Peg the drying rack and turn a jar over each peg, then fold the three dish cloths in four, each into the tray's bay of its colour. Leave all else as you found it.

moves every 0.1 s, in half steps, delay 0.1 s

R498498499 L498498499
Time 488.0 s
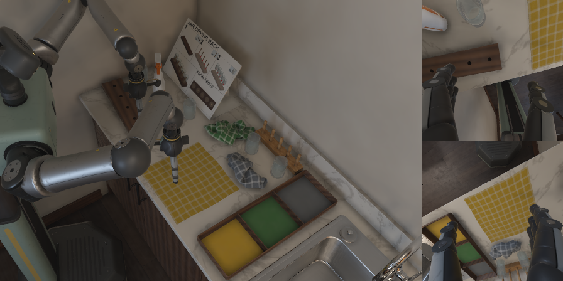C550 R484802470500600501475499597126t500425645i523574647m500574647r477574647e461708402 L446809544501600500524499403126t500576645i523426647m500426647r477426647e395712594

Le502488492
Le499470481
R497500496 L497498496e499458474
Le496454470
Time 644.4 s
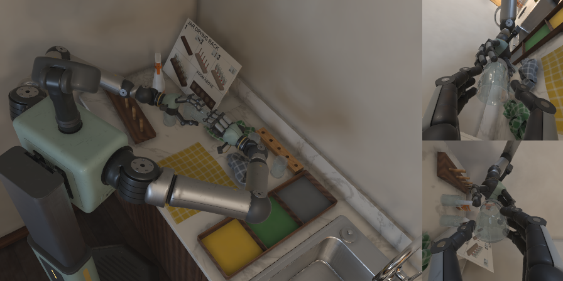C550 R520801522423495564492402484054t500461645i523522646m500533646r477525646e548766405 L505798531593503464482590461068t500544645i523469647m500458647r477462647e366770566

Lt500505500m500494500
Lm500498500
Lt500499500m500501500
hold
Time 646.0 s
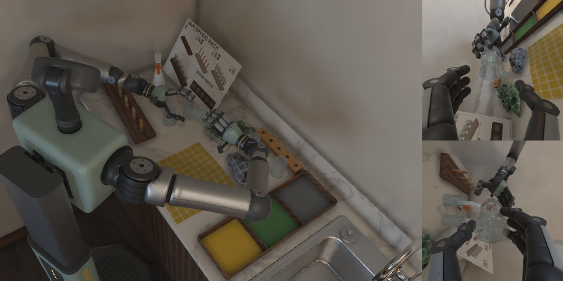C550 R520800522422501563487402485054t500461645i523522646m500533646r477525646e548762405 L492798539592525470465587466083t500551645i523451647m500450647r477451647e353755567

R502494497494492474500e507454508 L481498505510492531500
R500494496492492473500 L479496504510492531500
R502490497493492475500 L479496504510494531500
R501494494493490475500 L479500504510494531500
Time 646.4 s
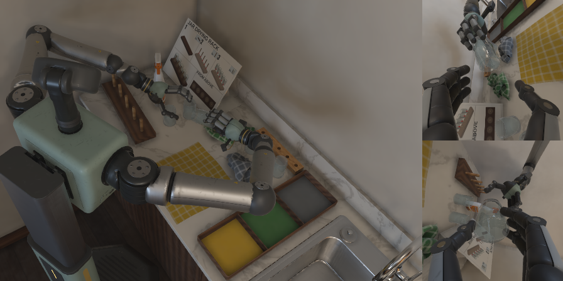C550 R521800521420516558472405488054t500461645i523522646m500533646r477525646e549754406 L489799540586545476449580468083t500551645i523451647m500450647r477451647e353746567

R501494494493490475500 L481498505510494531500
R500494496493492475500 L481498505512492532500
R500494496494492474500 L479498504512492532500
R500492496494492474500 L479498504510494531500
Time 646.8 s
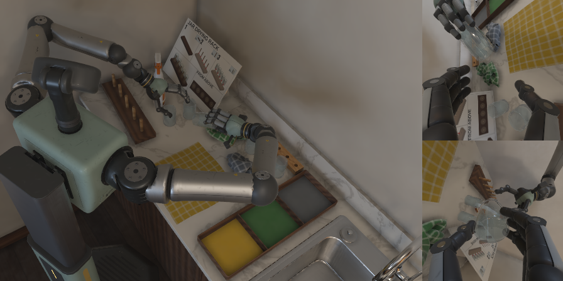C550 R521799520421535551455411490054t500461645i523522646m500533646r477525646e549743409 L484799542572568486432567471083t500551645i523451647m500451647r477451647e360733566

R502492497491492475500 L481498505510494531500
R500494496491492475500 L481500505510492531500
R494494499493490475500e495472525 L480500507510492531500e556446481
R486496501493490475500 L480498507510492531500
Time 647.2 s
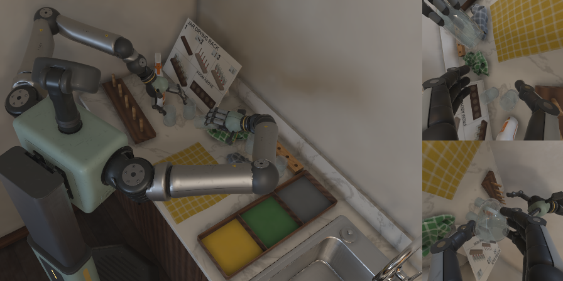C550 R522799519427552544439421491054t500461645i523522646m500533646r477525646e548734413 L480800543555583494419551471083t500551645i523451647m500451647r477451647e370722564

R473498503493492475500 L477498508510492531500
R462498506493492475500 L470502513510494531500
R449502508493492475500 L452504524510494531500
R440504512493492475500i500494499 L436506535510492531500
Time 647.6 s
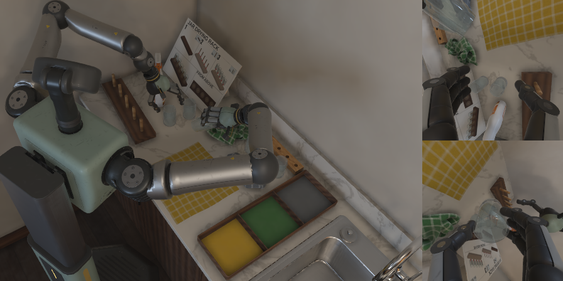C550 R518799520434565537428431491054t500461645i523522646m500533646r477525646e547729417 L475800545537593502412536470083t500551645i523451647m500451647r477451647e378716560

R436502517494490474500 L428508542509494528500e506480490
R436502517494490474500 L424512545509494525500e497484494
R437504515493492475500 L423512546508494523500e493488496
R437504515493492475500 L426512546508494523500
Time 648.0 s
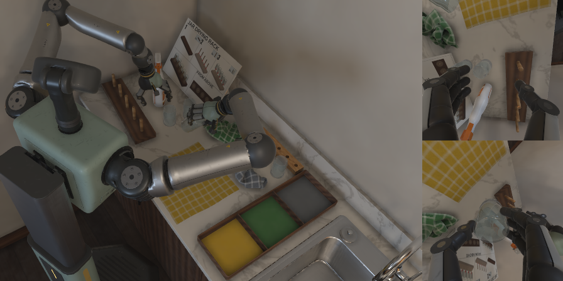C550 R503801524447580529416448488054t500461645i523522647m500533646r477525646e543719429 L458803555514598510407517466083t500551645i523451647m500451647r477451647e377710558

R437504515495492476500 L426510546508496523500
R437504515495492476500 L427510548506496522500e495486493
R436504517493492475500 L431508553505496516500e488478489
R430506518493492475500 L433506559505498512500e477490496
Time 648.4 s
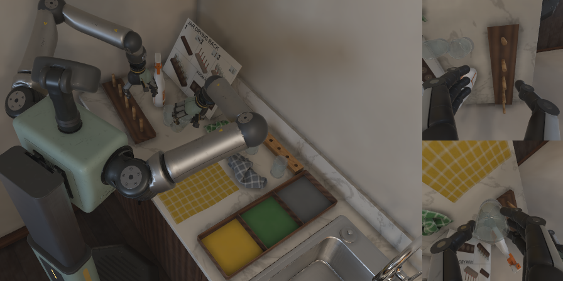C550 R491802527458588523409461485054t500461645i523522647m500533646r477525646e538714438 L444806564499599514407504464083t500551645i523451647m500451647r477451647e375709558

R430506523494492478500 L435506562e465504505
R430504527496492479500 L438506569e457510508
R431506528496494482500 L443506569e456518509
R433506529495496484500 L445504565e456526512
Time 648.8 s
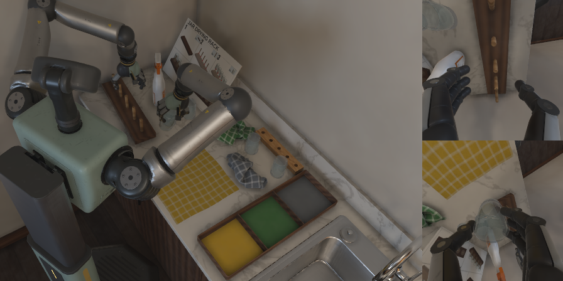C550 R474804533475595516405478480054t500461645i523522647m500533646r477525646e522706459 L428808581494599516407500463083t500551645i523451647m500451647r477451647e363709558

R435508530495494484500 L450502557
R435506530497494485500 L461502545
R433506529497494485500 L471500534
R437506526497494485500 L481500521
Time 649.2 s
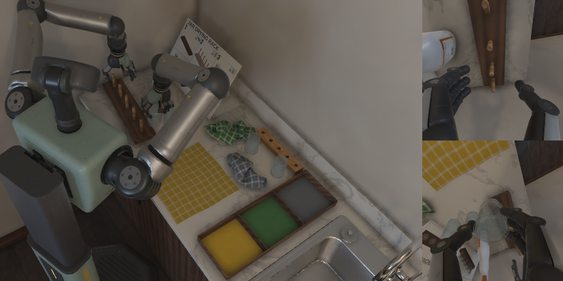C550 R461806539484598512403487477054t500461645i523522647m500533646r477525646e510705471 L419809592494599516407500463083t500551645i523451647m500451647r477451647e357712559

R446504522497496485500 L491498508
R454504520498496487500
R465502513499498493500
R477502508498498495500
